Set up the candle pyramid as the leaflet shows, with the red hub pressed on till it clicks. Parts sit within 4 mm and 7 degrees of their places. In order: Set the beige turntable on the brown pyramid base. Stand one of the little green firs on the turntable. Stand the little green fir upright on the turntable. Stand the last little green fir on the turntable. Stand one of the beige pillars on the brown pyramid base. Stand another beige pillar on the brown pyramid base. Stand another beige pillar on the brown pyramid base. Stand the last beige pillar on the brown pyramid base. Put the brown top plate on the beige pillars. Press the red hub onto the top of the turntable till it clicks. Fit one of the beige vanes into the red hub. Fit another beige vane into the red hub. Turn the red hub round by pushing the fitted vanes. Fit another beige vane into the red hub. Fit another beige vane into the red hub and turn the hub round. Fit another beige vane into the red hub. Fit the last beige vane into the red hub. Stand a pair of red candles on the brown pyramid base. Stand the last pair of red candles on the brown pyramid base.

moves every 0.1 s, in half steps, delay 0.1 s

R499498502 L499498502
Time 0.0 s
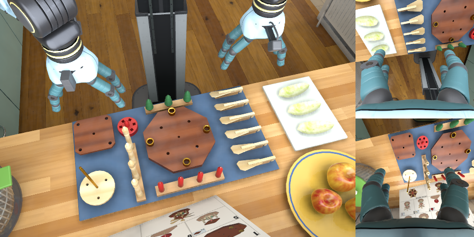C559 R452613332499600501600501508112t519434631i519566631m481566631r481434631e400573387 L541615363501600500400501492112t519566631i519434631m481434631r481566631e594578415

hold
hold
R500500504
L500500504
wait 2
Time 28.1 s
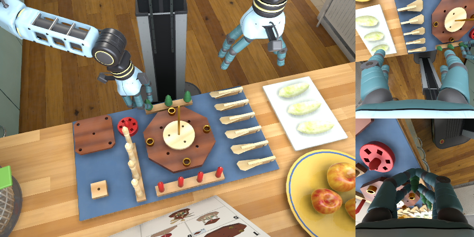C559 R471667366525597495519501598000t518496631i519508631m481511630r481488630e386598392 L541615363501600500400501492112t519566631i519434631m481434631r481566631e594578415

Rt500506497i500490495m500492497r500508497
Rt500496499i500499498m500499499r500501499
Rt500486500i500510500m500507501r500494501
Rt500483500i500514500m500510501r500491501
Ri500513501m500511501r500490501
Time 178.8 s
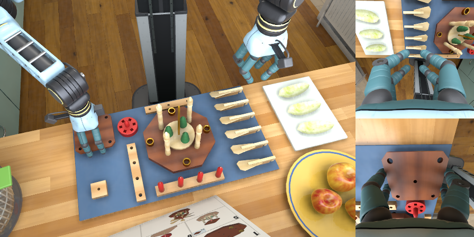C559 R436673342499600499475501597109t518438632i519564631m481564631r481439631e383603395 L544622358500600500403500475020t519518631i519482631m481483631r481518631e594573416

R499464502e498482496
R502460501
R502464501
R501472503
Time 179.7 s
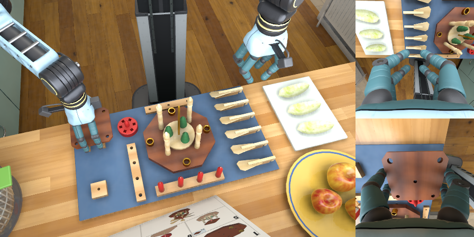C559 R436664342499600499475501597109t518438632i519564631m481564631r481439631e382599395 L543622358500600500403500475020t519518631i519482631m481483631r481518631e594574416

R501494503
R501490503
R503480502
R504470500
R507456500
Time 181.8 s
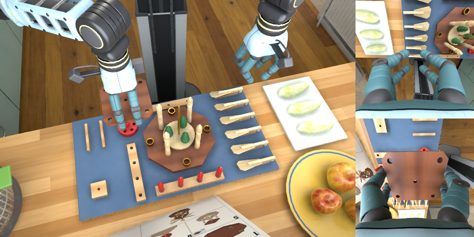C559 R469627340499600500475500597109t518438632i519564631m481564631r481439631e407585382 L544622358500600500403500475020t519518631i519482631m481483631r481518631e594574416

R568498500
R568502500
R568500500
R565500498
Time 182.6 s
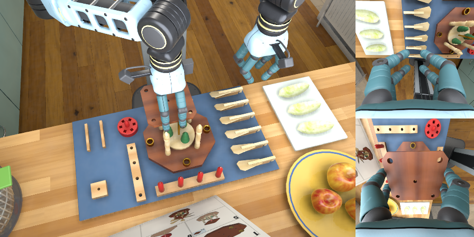C559 R493627339499600500475500597109t518438632i519564631m481564631r481439631e430583380 L544622358500600500403500475020t519518631i519482631m481483631r481518631e594574416

R522506502
R512508503
R505508503
R500506504
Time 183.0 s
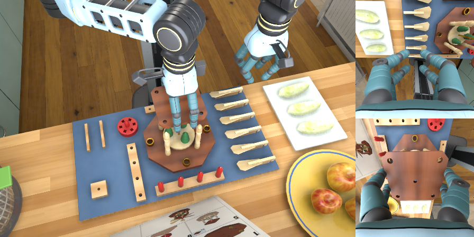C559 R498628338499600499475500597109t518438632i519564631m481564631r481439631e436583381 L544622358500600500403500475020t519518631i519482631m481483631r481518631e594574416

R498506503
hold
hold
R498500503
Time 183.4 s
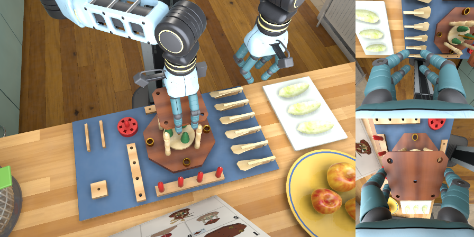C559 R498629339499600499475501597109t518438632i519564631m481564631r481439631e436584381 L544622358500600500403500475020t519518631i519482631m481483631r481518631e594574416

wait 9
R496500502
R493500503
hold
hold
hold
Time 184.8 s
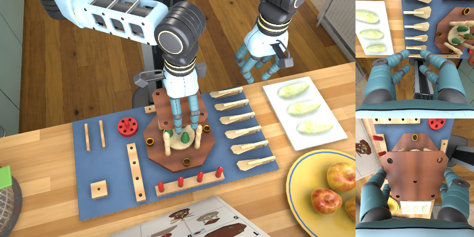C559 R498630339499600499475501597109t518438632i519564631m481564631r481439631e435584381 L544622358500600500403500475020t519518631i519482631m481483631r481518631e594574416

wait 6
R495500504
R495502504502500501500
R496504502
R498504503
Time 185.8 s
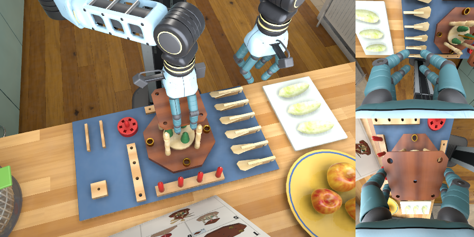C559 R498630339499600500475500597109t518438632i519564631m481564631r481439631e435584381 L544622358500600500403500475020t519518631i519482631m481483631r481518631e594574416

R498504503
R498504503
R496506502
R496506502
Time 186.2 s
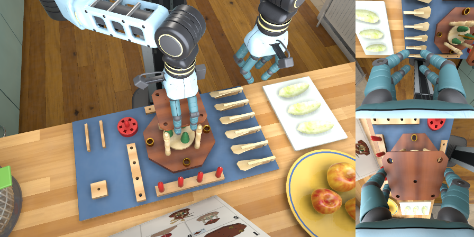C559 R498631339499600500475500597109t518438632i519564631m481564631r481439631e436584381 L544622358500600500403500475020t519518631i519482631m481483631r481518631e594574416

R496508502
R499508502
R499510502
R498512503
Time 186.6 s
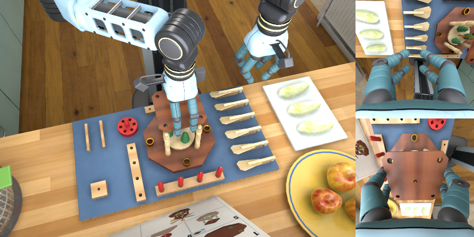C559 R498633339498600500475500597109t518438632i519564631m481564631r481439631e435585381 L544622358500600500403500475020t519518631i519482631m481483631r481518631e594574416

R495512504
R495512504
R496512502
R498512503
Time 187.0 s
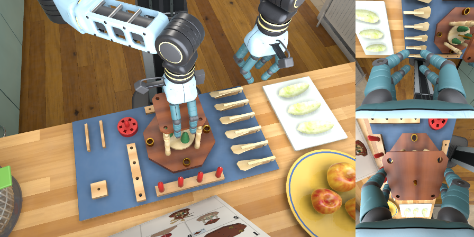C559 R498635339498600500475500597109t518438632i519564631m481564631r481439631e435586381 L544622358500600500403500475020t519518631i519482631m481483631r481518631e594574416

R499512502
R499510502
R499510502
R498508503
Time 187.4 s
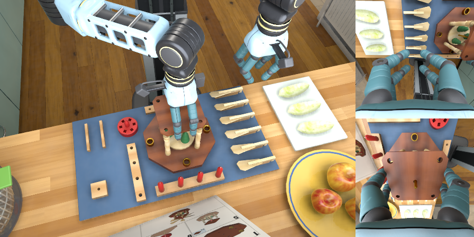C559 R498637339498600500475500597109t518438632i519564631m481564631r481439631e435587381 L544622358500600500403500475020t519518631i519482631m481483631r481518631e594574416

R496506502
R496504502
hold
hold
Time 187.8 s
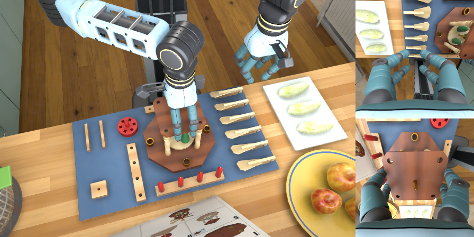C559 R498639339499600500475500597109t518438632i519564631m481564631r481439631e435588381 L544622358500600500403500475020t519518631i519482631m481483631r481518631e594574416

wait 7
R497498505497502501500
hold
R495500504
R496502502500500500500
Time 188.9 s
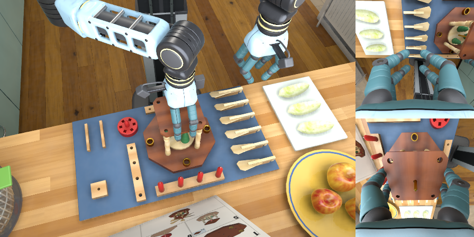C559 R498639339498600499476500597109t518439632i519564631m481564631r481439631e435588381 L544622358500600500403500475020t519518631i519482631m481483631r481518631e594574416

R498504503
R498504503
R498504503
R498504503
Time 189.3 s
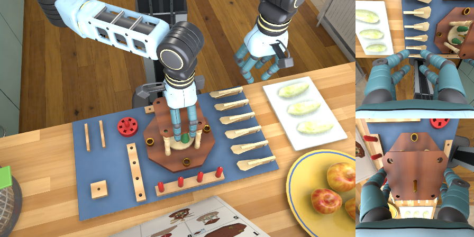C559 R498640339498600499476500597109t518439632i519564631m481564631r481439631e435588381 L544622358500600500403500475020t519518631i519482631m481483631r481518631e594574416

R498504503
R498506503
R498506503
R498506503
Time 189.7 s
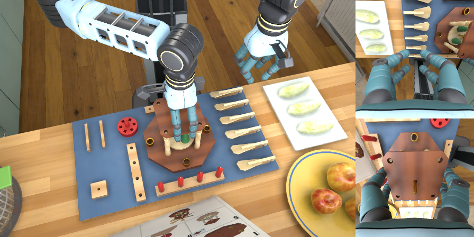C559 R498641339498600499476500597109t518439632i519564631m481564631r481439631e435589381 L544622358500600500403500475020t519518631i519482631m481483631r481518631e594574416

R496504502
R496504502
R498504503
R498504503
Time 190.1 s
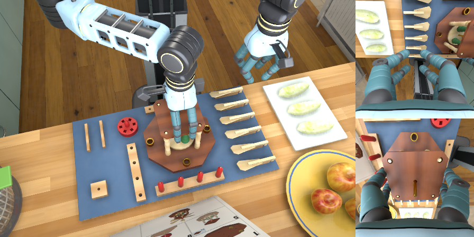C559 R498642339498600499476500597109t518439632i519564631m481564631r481439631e435589381 L544622358500600500403500475020t519518631i519482631m481483631r481518631e594574416

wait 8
Rt500504501i500493502m500492502r500508502
Rt500499500i500501500m500501500r500501500
Rt500498500i500502500m500502500r500498500
Rt500496499i500504499m500504499r500496500
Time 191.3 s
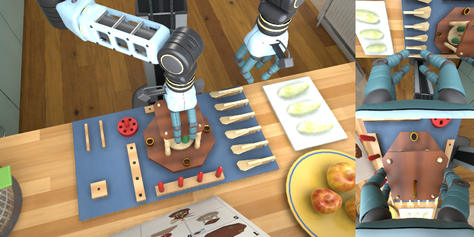C559 R498643339498600499476500597110t518438631i519565631m481565631r481439631e435590381 L544622358500600500403500475020t519518631i519482631m481483631r481518631e594574416

Rt500490496i500509496m500509496r500488496
Rr500489496
Ri500505497m500505497r500492497
hold
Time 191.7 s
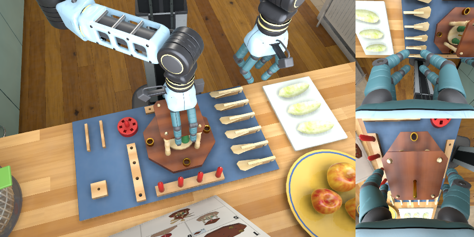C559 R498643339498600499476500597112t518429629i519572628m481572628r481430628e435590381 L544622358500600500403500475020t519518631i519482631m481483631r481518631e594574416

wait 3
Rr500501500
R498498503
R498494503
R498486503
R498478503
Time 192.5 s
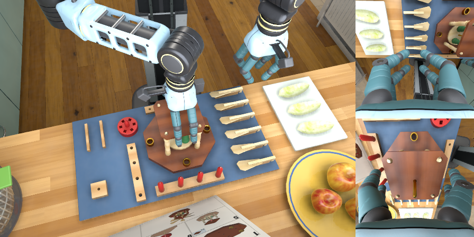C559 R498642339498600499476500597112t518427627i519573627m481573627r481427627e435590381 L544622358500600500403500475020t519518631i519482631m481483631r481518631e594574416

R499472502
R499470502
R498472503
R495480504
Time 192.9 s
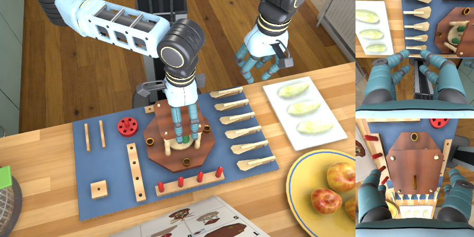C559 R498638339498600499476500597112t518427627i519573627m481573627r481427627e435588381 L544622358500600500403500475020t519518631i519482631m481483631r481518631e594574416

R496486502
hold
hold
hold
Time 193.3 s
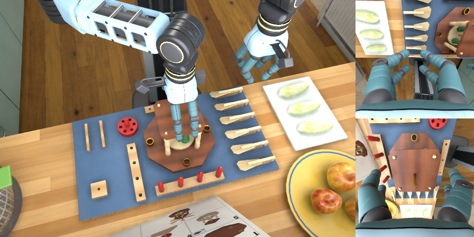C559 R498635339498600499476500597112t518427627i519573627m481573627r481427627e435586381 L544622358500600500403500475020t519518631i519482631m481483631r481518631e594574416

R491500504
R482498503
R465498499
R450496497
R434496496501500498500
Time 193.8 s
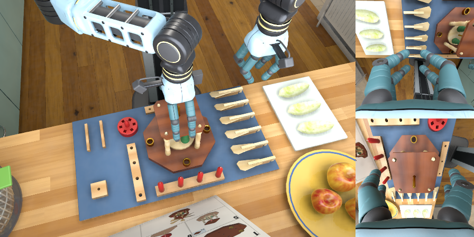C559 R496635339498600499476501597112t518427627i519573627m481573627r481427627e432586380 L544622358500600500403500475020t519518631i519482631m481483631r481518631e594574416

R422496496t500502501i500499500
R417502497501498498500t500506502i500494502m500494502r500505502
R416510502t500506504i500495503m500495503r500504503
R420520511t500505503i500497502
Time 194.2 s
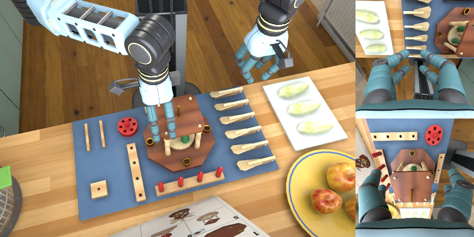C559 R483635338499600499476501597112t518429628i519572627m481573627r481428627e420587380 L544622358500600500403500475020t519518631i519482631m481483631r481518631e594574416

R426530520t500508502i500493503m500493503r500508503
R431540530i500490502m500490502r500511502
R437548536t500511500i500490502m500489502r500512501
R441552538t500510499i500487500m500487500r500512500
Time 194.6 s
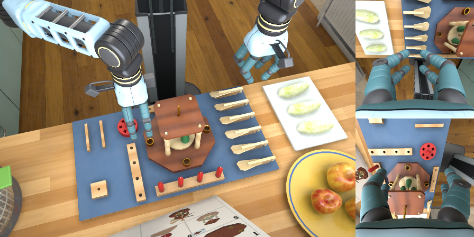C559 R470640340500600499475501597111t518438632i519565631m481565631r481436631e407590382 L544622358500600500403500475020t519518631i519482631m481483631r481518631e594574416

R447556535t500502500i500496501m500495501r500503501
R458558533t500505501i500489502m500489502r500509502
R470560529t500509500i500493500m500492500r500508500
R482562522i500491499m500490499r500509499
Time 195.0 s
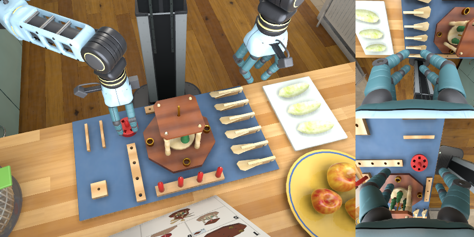C559 R461650346499600499475501597094t518445632i519555632m481554632r481445632e396594386 L544622358500600500403500475020t519518631i519482631m481483631r481518631e594574416

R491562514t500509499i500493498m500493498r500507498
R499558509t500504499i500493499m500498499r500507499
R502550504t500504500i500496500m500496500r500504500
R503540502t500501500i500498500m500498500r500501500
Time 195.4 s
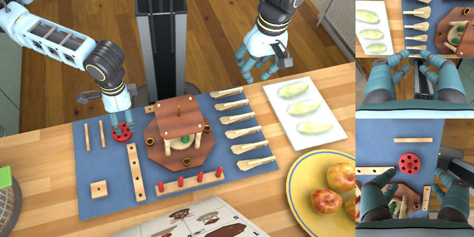C559 R459661349499600500475500597072t518456631i519545631m481545631r481455631e394599388 L544622358500600500403500475020t519518631i519482631m481483631r481518631e594574416

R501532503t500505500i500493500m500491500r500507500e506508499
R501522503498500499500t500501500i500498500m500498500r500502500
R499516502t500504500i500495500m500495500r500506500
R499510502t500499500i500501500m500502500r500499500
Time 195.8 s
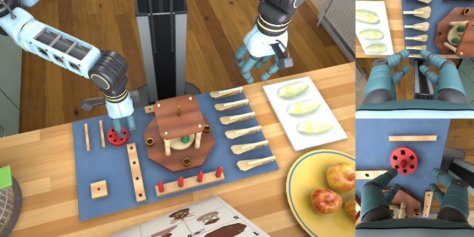C559 R459667349499600500475500597064t518460631i519540631m481540631r481460631e395601388 L544622358500600500403500475020t519518631i519482631m481483631r481518631e594574416

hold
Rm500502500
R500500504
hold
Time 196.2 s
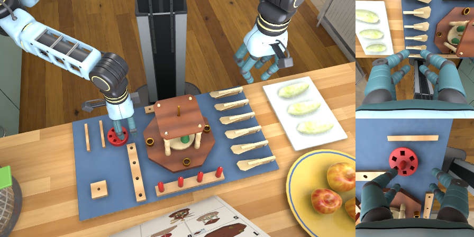C559 R459669349499600499475501597065t518459631i519540631m481541631r481460631e395601388 L544622358500600500403500475020t519518631i519482631m481483631r481518631e594574416

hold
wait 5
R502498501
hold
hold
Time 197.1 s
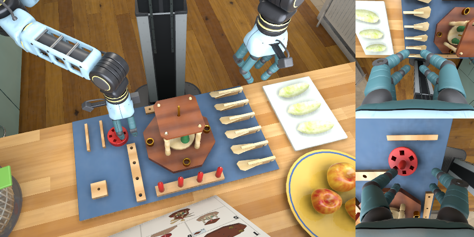C559 R460669349499600499475501597065t518459631i519541631m481541631r481459631e395602388 L544622358500600500403500475020t519518631i519482631m481483631r481518631e594574416

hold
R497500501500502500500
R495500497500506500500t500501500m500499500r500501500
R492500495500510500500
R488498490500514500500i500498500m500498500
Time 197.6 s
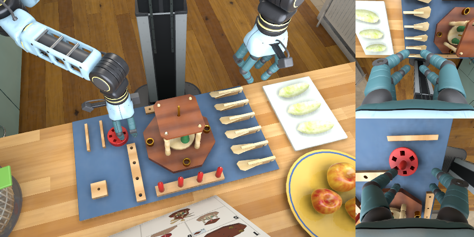C559 R459669349499600499477501597065t518459631i519541631m481541631r481459631e395602388 L544622358500600500403500475020t519518631i519482631m481483631r481518631e594574416

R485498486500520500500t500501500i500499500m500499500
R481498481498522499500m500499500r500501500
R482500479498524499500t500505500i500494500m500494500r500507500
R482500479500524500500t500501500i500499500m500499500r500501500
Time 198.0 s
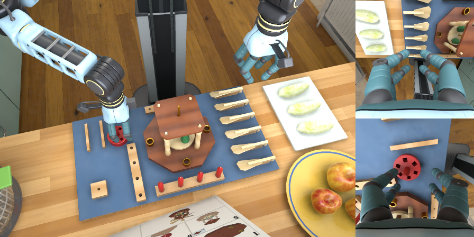C559 R457669346500600499488501599063t518460631i519540631m481540631r481460631e394602388 L544622358500600500403500475020t519518631i519482631m481483631r481518631e594574416

R485502483500522500500t500504500i500494500m500494500r500506500
R486502484500518500500t500500501i500501500m500501500r500499500
R490504489500512500500t500500501i500501500
R494504494500508500500t500499500i500501500m500502500
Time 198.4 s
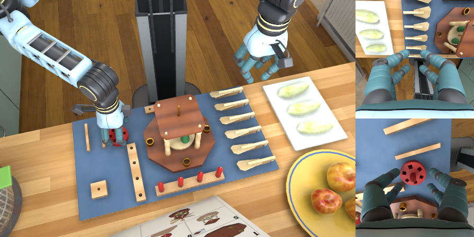C559 R454669342500600500501500600057t518463631i519536631m481536631r481464631e394602388 L544622358500600500403500475020t519518631i519482631m481483631r481518631e594574416

Rm500501500r500499500
hold
R498500503
hold
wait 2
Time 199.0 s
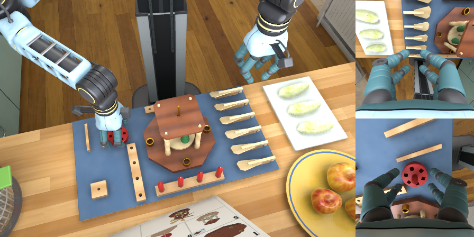C559 R454670342500600500504500600058t518463631i519537631m481537631r481463631e394602388 L544622358500600500403500475020t519518631i519482631m481483631r481518631e594574416

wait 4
R499500502
R499502502
hold
R498506503
R498508503
R496512502
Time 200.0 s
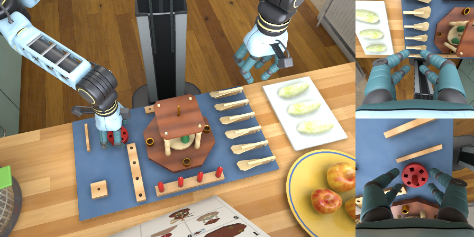C559 R454671342500600500504500600058t518463631i519537631m481537631r481463631e394602388 L544622358500600500403500475020t519518631i519482631m481483631r481518631e594574416

R497512501
R499510502
R499508502
R499506502
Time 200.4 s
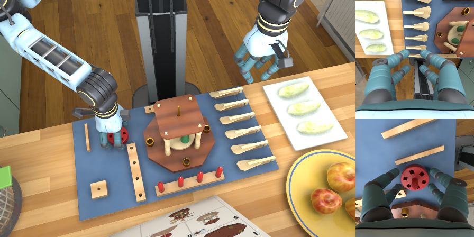C559 R453673341500600500503500600058t518463631i519537631m481537631r481463631e394603388 L544622358500600500403500475020t519518631i519482631m481483631r481518631e594574416

hold
hold
hold
Rt500504500i500496500m500496500r500504500
Rt500505500i500495500m500495500r500505500
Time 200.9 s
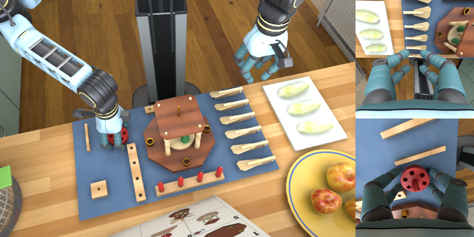C559 R453674341500600500504500600058t518463631i519537631m481537631r481463631e395604388 L544622358500600500403500475020t519518631i519482631m481483631r481518631e594574416

Rt500505500i500495500
Rt500505500i500495500m500495500r500505500
Rt500505500i500495500m500495500r500505500
Rt500505500i500495500m500495500r500505500
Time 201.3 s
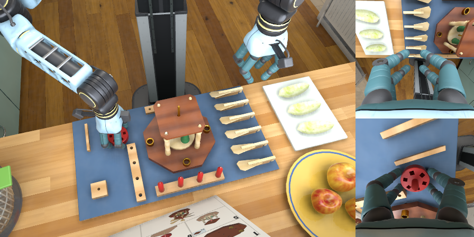C559 R453674341500600500504500600047t518469631i519532631m481532631r481468631e395604388 L544622358500600500403500475020t519518631i519482631m481483631r481518631e594574416

Rt500501500i500499500m500499500r500505500
Rt500503499i500495499m500495499r500505499
Rt500506499i500490498m500490498r500510498
Rt500509498i500486497m500485497r500513497
Rm500486497
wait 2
Rt500510498i500484496m500484496r500516496
R501496503t500517495i500472491m500472491r500527491
R499490502t500523492i500465486m500465486r500535486
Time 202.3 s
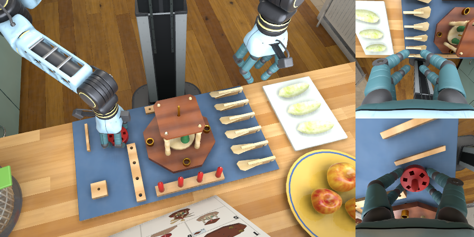C559 R453674341500600500504500600042t519471631i519529631m481530631r481471631e395604388 L544622358500600500403500475020t519518631i519482631m481483631r481518631e594574416

R498482503m500465486
R498472503i500465485
R501462503r500534486
R502450501
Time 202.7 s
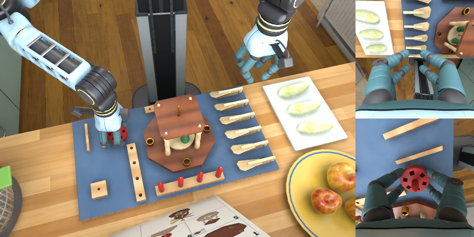C559 R453670342500600500504500600040t519473630i519529631m481529631r481472631e394603388 L544622358500600500403500475020t519518631i519482631m481483631r481518631e594574416

R502440501
R506432501
R508428503500502500500
R516426501500506500500
